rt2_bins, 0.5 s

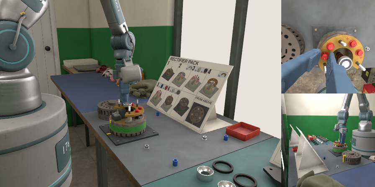R 359 250 112, 2 -11 -99, 13 -99 11, 20. Camera 328 -632 399, 10 96 -27, 99 -11 0

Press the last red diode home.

0 128 131 138 130 128 128 199
